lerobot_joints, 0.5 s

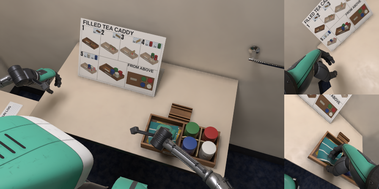R joints 83 74 -96 132 46 -66 69, 408 -214 59, -14 0 -99, 99 0 -14, 26, tips 15 26 125, 24 68 126, 6 67 125, -10 40 66, -21 39 60. L joints 75 82 -75 118 65 -53 34, 494 303 129, 0 0 -100, -99 17 0, 26, tips 15 -26 125, 23 -68 126, 6 -68 125, -10 -40 66, -22 -39 60. Torso joints 251. Base. Camera -45 -283 1072, 54 17 -82, 30 -95 0
{"right_j1.pos": 83.0, "right_j2.pos": 73.8, "right_j3.pos": -96.2, "right_j4.pos": 132.4, "right_j5.pos": 46.4, "right_j6.pos": -65.9, "right_j7.pos": 69.3, "right_grip.pos": 27, "right_thumb_x.pos": 15.4, "right_thumb_y.pos": 26.3, "right_thumb_z.pos": 124.7, "right_index_x.pos": 24.1, "right_index_y.pos": 67.7, "right_index_z.pos": 125.6, "right_middle_x.pos": 6.2, "right_middle_y.pos": 67.5, "right_middle_z.pos": 125.0, "right_ring_x.pos": -10.2, "right_ring_y.pos": 39.8, "right_ring_z.pos": 65.9, "right_little_x.pos": -21.5, "right_little_y.pos": 38.9, "right_little_z.pos": 59.8, "left_j1.pos": 74.7, "left_j2.pos": 81.6, "left_j3.pos": -74.5, "left_j4.pos": 118.2, "left_j5.pos": 64.6, "left_j6.pos": -53.4, "left_j7.pos": 33.8, "left_grip.pos": 27, "left_thumb_x.pos": 15.2, "left_thumb_y.pos": -26.3, "left_thumb_z.pos": 124.6, "left_index_x.pos": 23.3, "left_index_y.pos": -67.7, "left_index_z.pos": 125.5, "left_middle_x.pos": 6.4, "left_middle_y.pos": -67.7, "left_middle_z.pos": 125.3, "left_ring_x.pos": -9.7, "left_ring_y.pos": -40.1, "left_ring_z.pos": 66.2, "left_little_x.pos": -21.5, "left_little_y.pos": -39.2, "left_little_z.pos": 59.8, "t1.pos": 250.8, "forward.pos": 0.0, "left.pos": 0.0, "turn_left.pos": 0.0}

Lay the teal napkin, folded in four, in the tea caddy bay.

{"right_j1.pos": 83.2, "right_j2.pos": 73.8, "right_j3.pos": -95.9, "right_j4.pos": 132.4, "right_j5.pos": 48.6, "right_j6.pos": -66.9, "right_j7.pos": 68.4, "right_grip.pos": 27, "right_thumb_x.pos": 15.4, "right_thumb_y.pos": 26.4, "right_thumb_z.pos": 124.7, "right_index_x.pos": 24.3, "right_index_y.pos": 68.2, "right_index_z.pos": 125.7, "right_middle_x.pos": 6.2, "right_middle_y.pos": 67.5, "right_middle_z.pos": 125.0, "right_ring_x.pos": -10.2, "right_ring_y.pos": 39.8, "right_ring_z.pos": 65.9, "right_little_x.pos": -21.3, "right_little_y.pos": 39.3, "right_little_z.pos": 60.0, "left_j1.pos": 74.7, "left_j2.pos": 81.6, "left_j3.pos": -74.5, "left_j4.pos": 118.2, "left_j5.pos": 64.6, "left_j6.pos": -53.4, "left_j7.pos": 33.9, "left_grip.pos": 28, "left_thumb_x.pos": 15.2, "left_thumb_y.pos": -26.4, "left_thumb_z.pos": 124.6, "left_index_x.pos": 23.3, "left_index_y.pos": -67.9, "left_index_z.pos": 125.5, "left_middle_x.pos": 6.4, "left_middle_y.pos": -67.8, "left_middle_z.pos": 125.2, "left_ring_x.pos": -9.7, "left_ring_y.pos": -40.1, "left_ring_z.pos": 65.6, "left_little_x.pos": -21.4, "left_little_y.pos": -39.2, "left_little_z.pos": 59.9, "t1.pos": 250.8, "forward.pos": -0.1, "left.pos": 0.0, "turn_left.pos": 0.0}
